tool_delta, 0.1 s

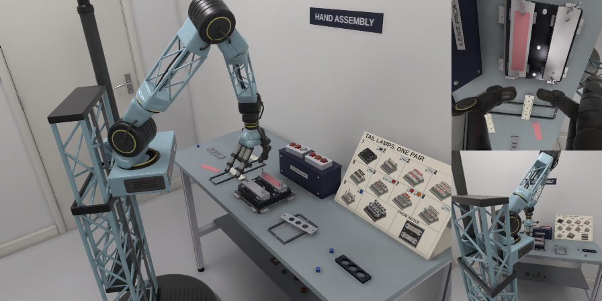R 44 823 1449, 1 100 0, -82 1 -57, 35, tips 0 -31 158, 30 118 163, 0 28 160, -30 124 157. Base. Camera 936, -5 46 89, 99 10 0

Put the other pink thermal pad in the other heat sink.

R446512509500500494499t500500500i500507493m500500500r500500501 B500500500
